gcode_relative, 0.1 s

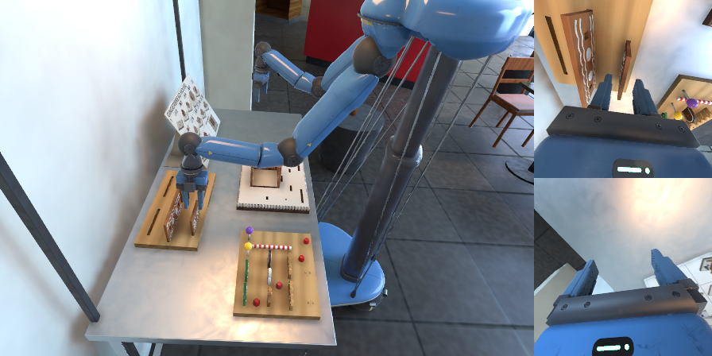R 584 -255 185, 0 0 -100, 0 100 0, 94. L 512 498 116, -6 17 -98, -94 -34 0, 38. Base. Camera 58 1104 872, 24 -72 -65, -93 -37 7

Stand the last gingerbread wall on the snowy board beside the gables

T2 G91 G1 X-0.4 Y1.5 Z-7.5
